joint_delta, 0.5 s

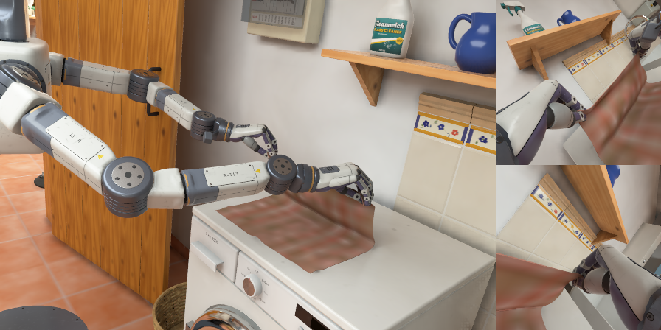R joints 56 43 -39 56 1 -17 54, 825 -499 990, 73 -18 -66, 64 -16 75, 0, tips 12 44 125, 23 50 126, 3 53 127, -12 47 122, -28 49 110. L joints 83 -1 -98 66 -5 -42 98, 727 -195 990, 65 -31 -69, -62 30 -73, 0, tips 16 -42 126, 23 -50 125, 4 -46 126, -12 -45 121, -28 -49 109. Torso joints 649. Base. Camera 203 -1236 1361, 37 87 -33, 93 -36 11

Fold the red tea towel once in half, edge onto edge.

R381641503659575504531501t506532485i497481491m502487494r500501500l500500500 L418471555605476310430500t501481493i497511495m500503497r500501499l500500500 T502 B500500500
